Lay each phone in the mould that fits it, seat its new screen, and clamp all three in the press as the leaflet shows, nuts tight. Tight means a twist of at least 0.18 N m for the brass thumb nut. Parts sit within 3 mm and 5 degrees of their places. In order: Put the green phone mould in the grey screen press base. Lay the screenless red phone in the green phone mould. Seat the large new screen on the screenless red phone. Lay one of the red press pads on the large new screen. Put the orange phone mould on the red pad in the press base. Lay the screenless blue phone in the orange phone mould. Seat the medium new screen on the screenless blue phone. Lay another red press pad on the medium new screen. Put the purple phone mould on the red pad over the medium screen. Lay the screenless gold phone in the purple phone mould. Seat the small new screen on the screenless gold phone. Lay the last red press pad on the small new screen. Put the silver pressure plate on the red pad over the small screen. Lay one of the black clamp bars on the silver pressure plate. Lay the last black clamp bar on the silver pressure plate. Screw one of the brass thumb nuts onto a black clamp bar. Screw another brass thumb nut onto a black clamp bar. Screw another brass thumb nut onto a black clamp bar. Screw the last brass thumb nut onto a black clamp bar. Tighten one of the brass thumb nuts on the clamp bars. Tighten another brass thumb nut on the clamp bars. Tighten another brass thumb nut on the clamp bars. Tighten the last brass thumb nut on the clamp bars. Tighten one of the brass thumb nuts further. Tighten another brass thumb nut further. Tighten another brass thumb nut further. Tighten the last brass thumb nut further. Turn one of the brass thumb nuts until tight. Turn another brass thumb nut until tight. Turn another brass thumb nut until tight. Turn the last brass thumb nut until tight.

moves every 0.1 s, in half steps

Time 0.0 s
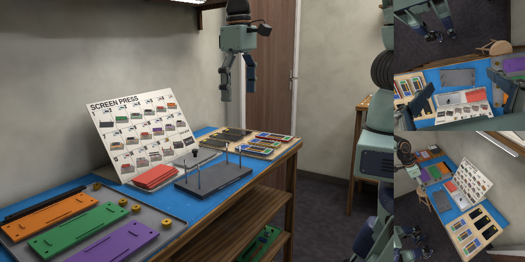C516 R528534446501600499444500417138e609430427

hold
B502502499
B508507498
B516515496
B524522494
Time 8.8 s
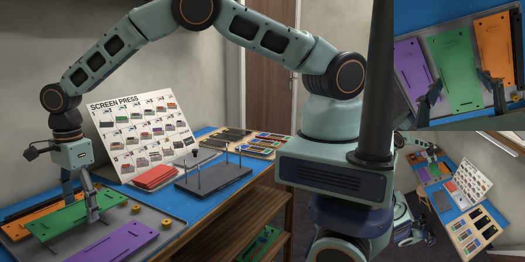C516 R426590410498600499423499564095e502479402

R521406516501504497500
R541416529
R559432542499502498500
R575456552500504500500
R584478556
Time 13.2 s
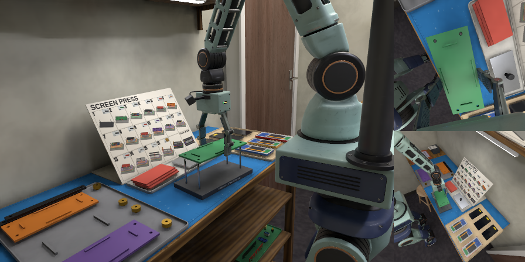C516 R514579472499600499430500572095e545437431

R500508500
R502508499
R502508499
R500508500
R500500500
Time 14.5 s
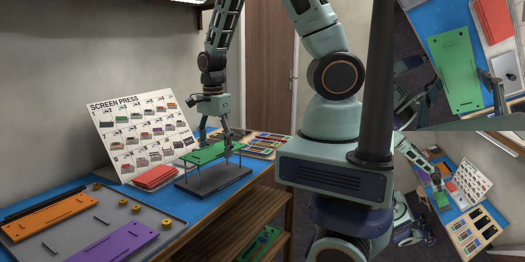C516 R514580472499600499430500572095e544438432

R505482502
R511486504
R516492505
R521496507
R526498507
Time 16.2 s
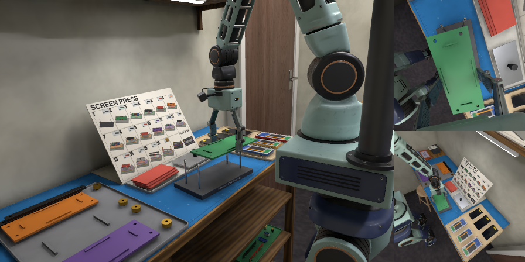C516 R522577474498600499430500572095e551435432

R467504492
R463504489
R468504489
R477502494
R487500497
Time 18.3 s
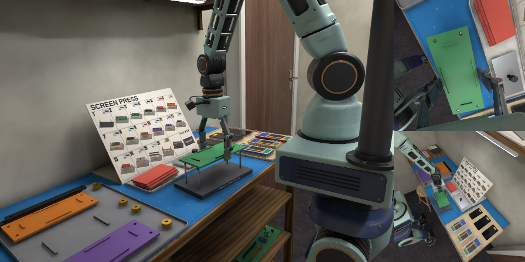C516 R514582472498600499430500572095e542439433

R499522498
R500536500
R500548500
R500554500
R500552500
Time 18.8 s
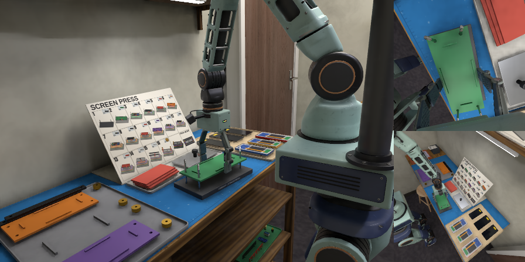C516 R513595472499600499430500572095e534444438

R500542500
R500530500
R500518500
R500512500
hold
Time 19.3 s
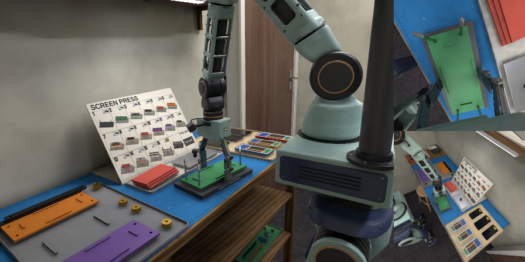C516 R513600472499600499430500572095e530448443

hold
R500506500
R500500500500500500514
R500500500500500500510
hold
R500498500
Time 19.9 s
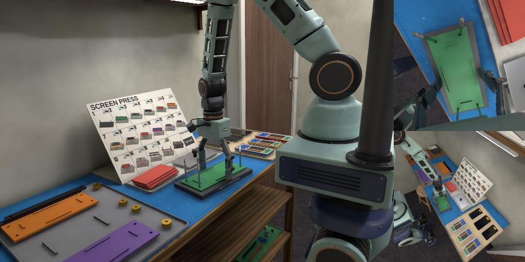C516 R513600472499600499430500572105e530448443

hold
hold
hold
R500486500
R500470500500498500480
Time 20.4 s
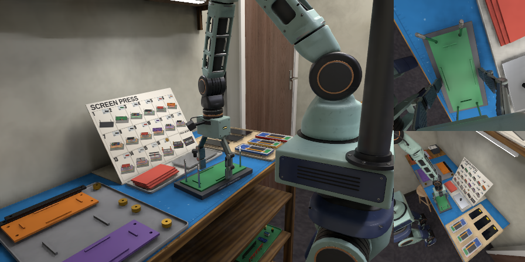C516 R513597472499600499430500572105e531447442

R500444500500490500500
R500420500500480500500
R507406505500472500500
R517408516500466500500
R534428541499464498500
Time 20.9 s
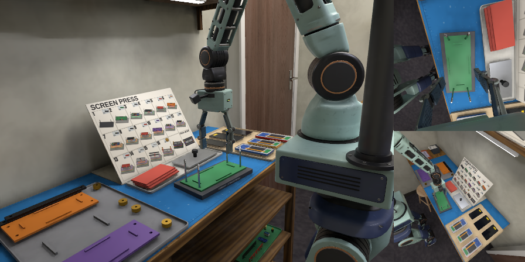C516 R515578474498600499417499556085e548436433

R547452563501464497500
R557476579499466498500
R565492584499468498500
R566500588500468500500
R567502589502468499500
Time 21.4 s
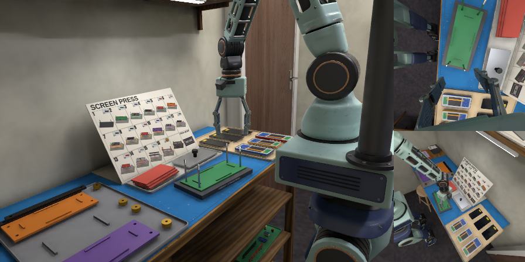C516 R531571497499600498403499525085e555435440

R566500588502470499500
R565498586502470499500
R565500588502468499500
R565504588502468499500
R563504585502470499500
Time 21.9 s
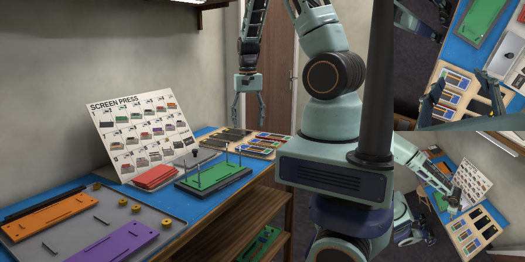C516 R549571521499600498400499496085e557439455

R565502584502470499500
R565502584502468499500
R565502588502468499500
R565500588502470499500
R564498587502470499500
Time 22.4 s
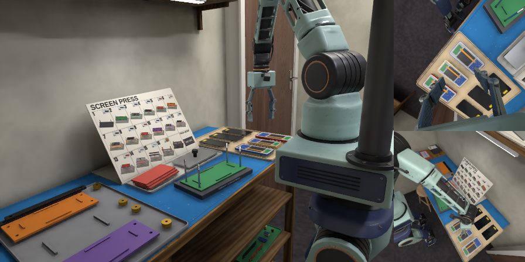C516 R566571544500600498406500467085e562447471

R564498587502470499500
R565502588502468499500
R564512587502466499500
R557524579501466502500
R550546564501464502500
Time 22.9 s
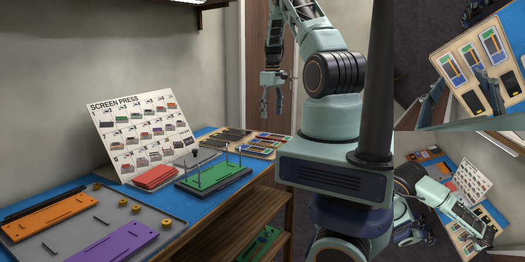C516 R582575566501600497421499439085e572460488

R539566547503464501500
R523580529504468498500
R513582512504472498500
R502562504503484501500
R501534502503494501500
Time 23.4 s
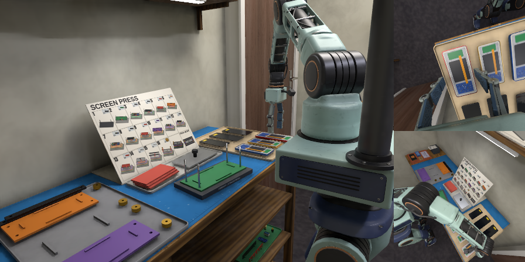C516 R586593571501600498437499422085e578473498

R498514501502498499500
R498508501
hold
R500502500
hold
hold
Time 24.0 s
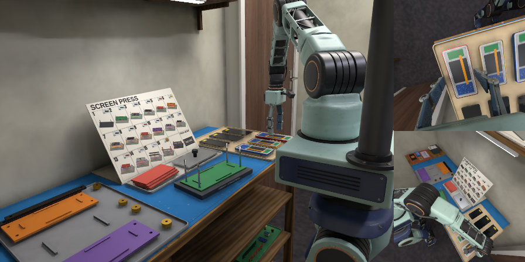C516 R586595572501600499438500422085e578475499

hold
R496506497
R494512496
R494516496
R496516497
R499516498
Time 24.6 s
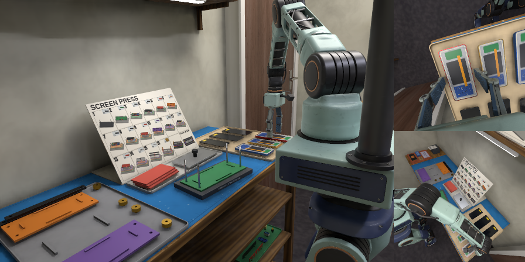C516 R585598571501600499438500422085e577476499

R498512501
R500506500
R500502500
hold
R500500500500500500477
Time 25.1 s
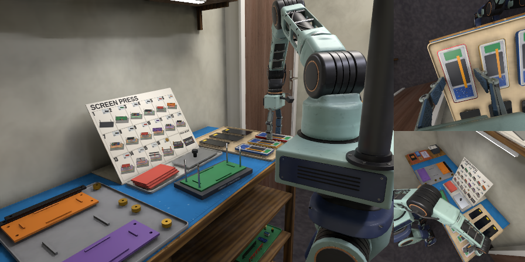C516 R585600571501600499438500422085e577477500

hold
hold
hold
hold
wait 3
R501488502
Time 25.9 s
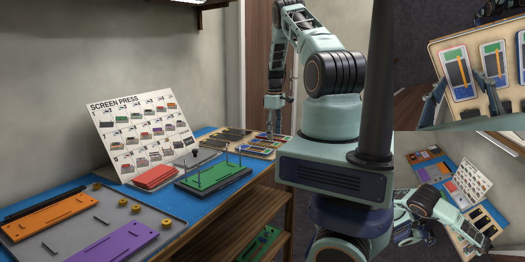C516 R585600571501600499438500422075e577477500

R501470502500502500500
R500442500500512500500
R499418498500524500500
R496406497500532500500
R493406490500534500500e478454466
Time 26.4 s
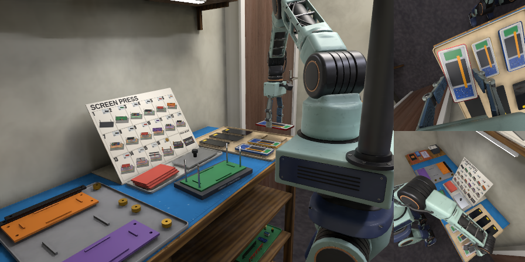C516 R585583571501600499426500433075e575468494

R481422471498536501500
R467444452498538501500
R452470435499536498500
R438486421499536498500
R433496415498534501500
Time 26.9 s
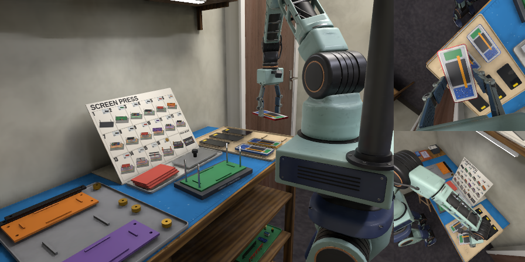C516 R575570557501600499408501462075e566454480

R434498412498534501500
R435500410498536501500
R430498410498536501500
R432498413497534499500
R435498414497534499500
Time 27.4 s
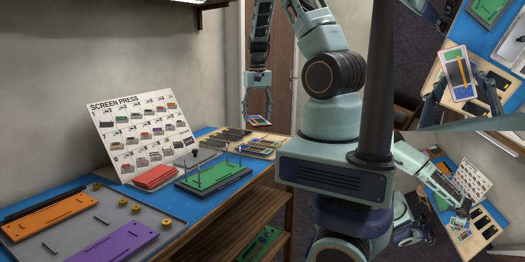C516 R559570535500600499400500491075e558443463

R435498414498536501500
R435498414498534501500
R436498413498534501500
R436500413498536501500
R436500418500536500500
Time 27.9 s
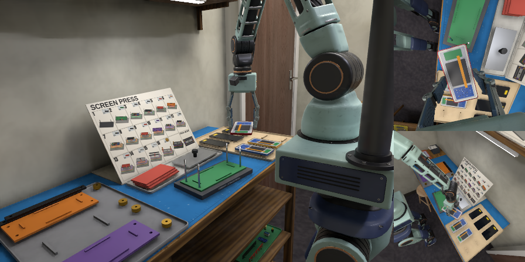C516 R540570509499600499404500527075e555437447

R436500418498536501500
R436498418498534501500
R435498414498534501500
R434500412498536501500
R433502415498536501500
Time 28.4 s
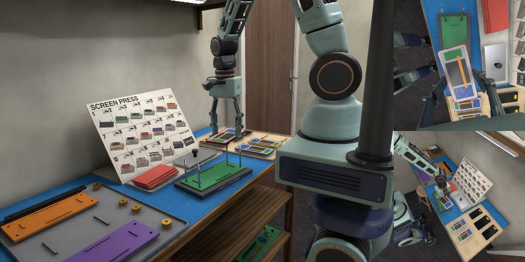C516 R523570486499600499418500557075e553434435

R440506425498532501500
R451516437498528501500
R471544461498516501500
R488572481
R497584495
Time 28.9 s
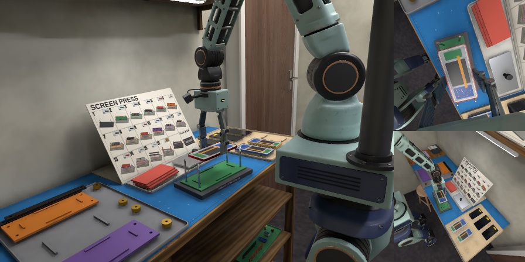C516 R512579472499600499431501572075e544438432

R500576500
R503554501
R503532501501500502500
R502516499
R502508499
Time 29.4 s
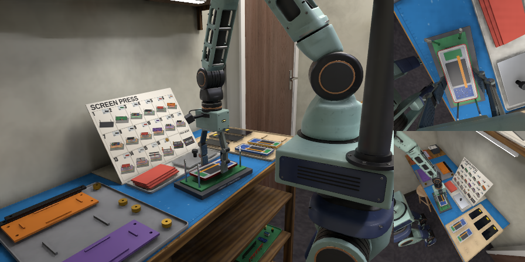C516 R513593472499600499431500572075e534444438

R500504500
hold
hold
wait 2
R500500500
R501504497
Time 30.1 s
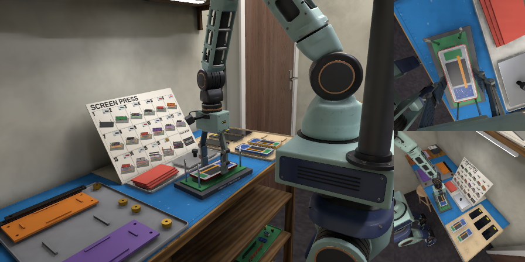C516 R513594472499600499431500572075e534444439

R501508497
R502508499
R501508502
R501508502
R500508500
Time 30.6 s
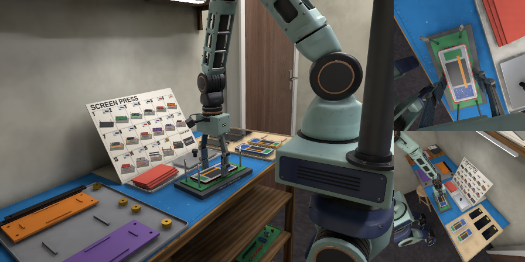C516 R513596471499600499431500572075e533446440

R499506498
R500500500
hold
hold
hold
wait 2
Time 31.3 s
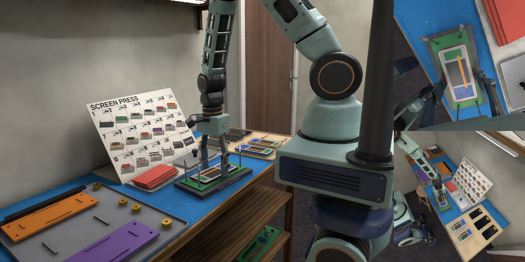C516 R513596472499600499431500572075e532446440

R499500498500500500514
R499500498500500500509
hold
hold
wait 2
R500486500
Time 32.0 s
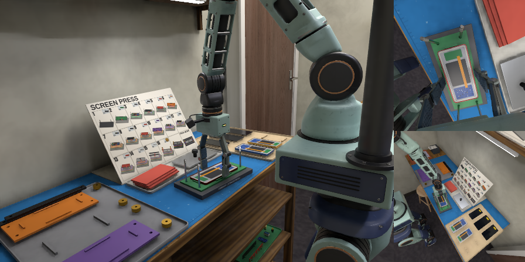C516 R513596471499600499431500572085e532446440

R503470501500498500496
R503444501500488500500
R502422504500478500500
R504414516500470500500
R508420534500464500500
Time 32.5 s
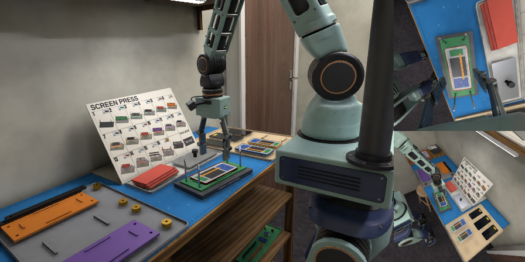C516 R513582472498600499423499564081e545438433

R511444562499462498500
R514468587501462497500
R516488604501464497500
R518496607500464500500
R518500607500466500500
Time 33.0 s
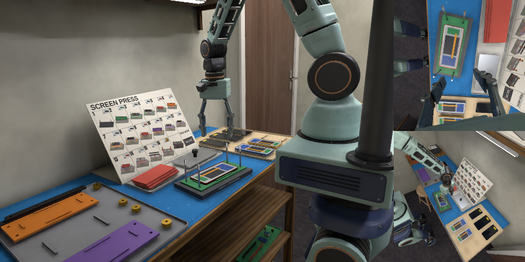C516 R517572496499600498405500530081e548438442

R517500610502466499500
R516500608502466499500
R516498608500466500500
R516498608501466502500
R518500607503466501500
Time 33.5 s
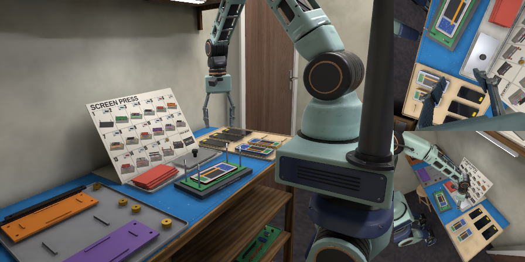C516 R520571523500600497400500502081e545447460

R517500606503468501500
R517498606503468501500
R518500607501466502500
R520502606500466500500
R523504607502466499500
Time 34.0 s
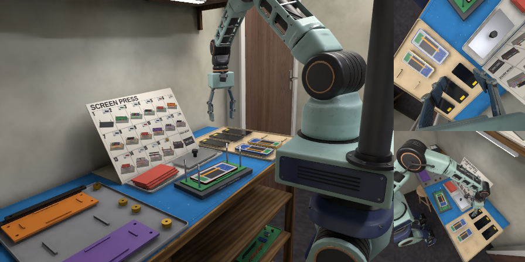C516 R525571555501600497406500467081e547460479

R521506604503466501500
R516516595503464501500
R513532588503464501500
R508554570503462501500
R507570550501464502500
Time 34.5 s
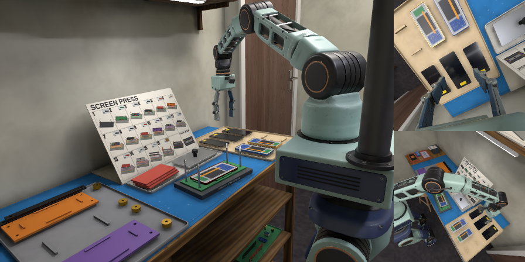C516 R529578579502600498422500437081e551481497

R505580529503466501500
R503582514503470501500
R502558504503482501500
R500534500
R500516500
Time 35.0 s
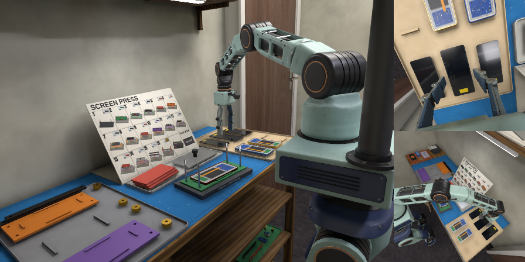C516 R530595582501600498437500422081e552494502

R500510500
hold
hold
R500500500
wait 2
R502506499500498500500
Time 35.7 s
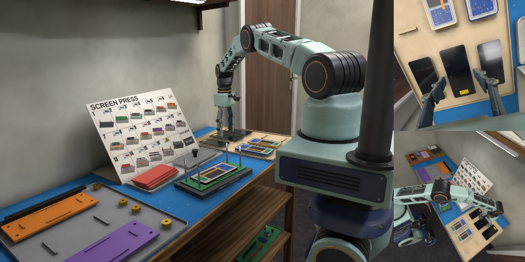C516 R530597582501600499437500422081e552494502

R502510499
R503514501
R503514501
R502514499
R501512497
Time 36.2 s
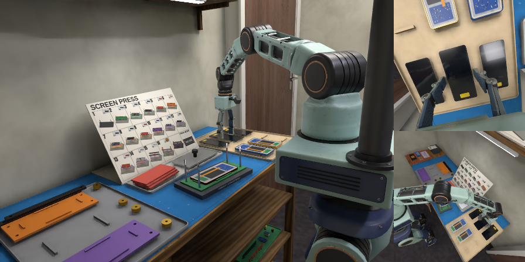C516 R530600582501600499438500422081e553496503

R502508499
hold
hold
R500498500500500500486
hold
hold
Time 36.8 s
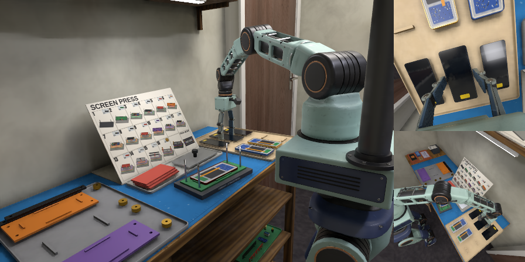C516 R530601582501600499438500422074e553496503

hold
hold
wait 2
R500502500500500500490
hold
hold
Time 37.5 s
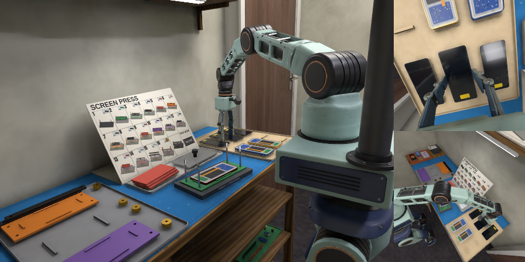C516 R530601582501600499438500422072e553496503

hold
hold
R500488500
R500472500500502500500
R501442502500512500500
R500420500500526500500
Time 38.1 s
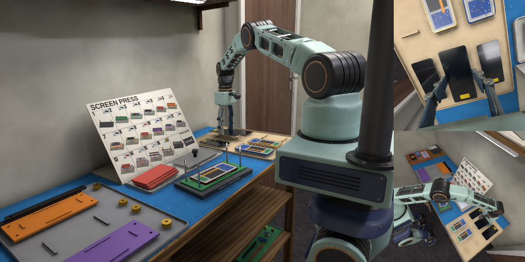C516 R531592583501600499433500426072e553492502

R498410492500534500500
R496412482500536500500
R493426468499536498500
R490444449497536499500
R487464430498538501500
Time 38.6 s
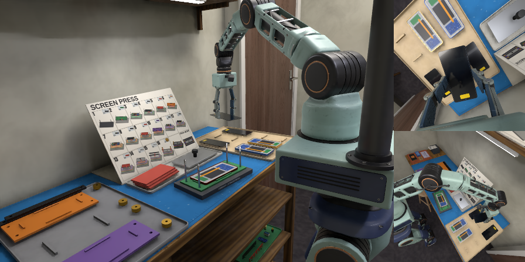C516 R529573574501600499412500453072e551475493

R484478414500538500500
R482490402499538498500
R478498394497538499500
R482500393497536499500
R482500393497536499500
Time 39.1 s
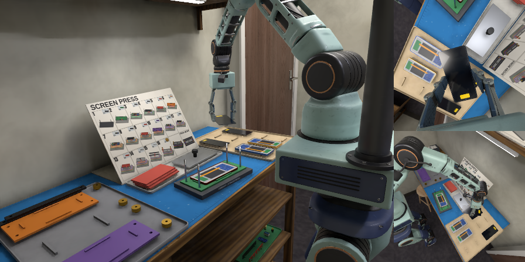C516 R525571547500600499401500487072e547456475

R484500396497538499500
R482500397498538501500
R480500398498536501500
R479500396497536499500
R479502396499538498500
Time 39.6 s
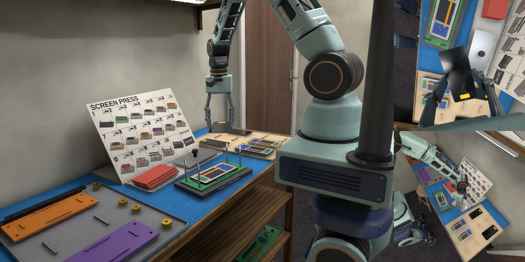C516 R521571519499600499402500522072e546444457

R479502396499538498500
R480500394497538499500
R482500397498536501500
R481498395498538501500
R480498394497538499500
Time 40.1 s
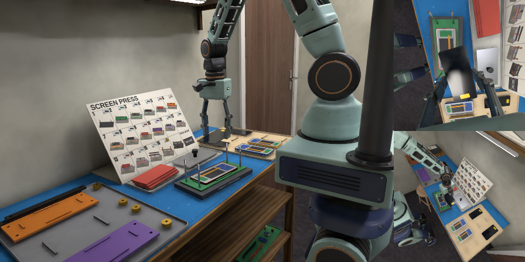C516 R516571493499600499415499552072e548437440

R479502396497538499500
R482512406499536498500
R488538432500524500500
R493562459498512501500e453520499
R498578483
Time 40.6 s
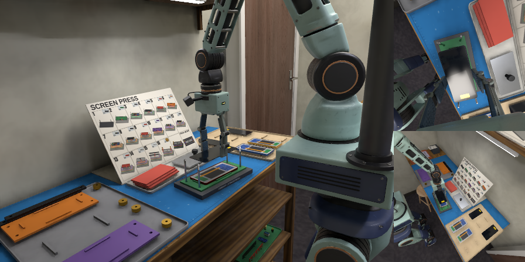C516 R513581471499600499431500572072e545437431

R500578496
R502558499
R501534502
R501516502
R499508503
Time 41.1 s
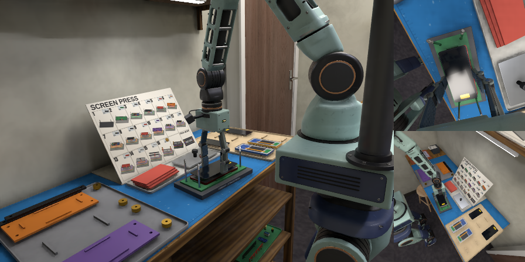C516 R513593471499600499431500572072e535444438

hold
hold
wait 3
R500502500
R502504504500498500500
R502506504
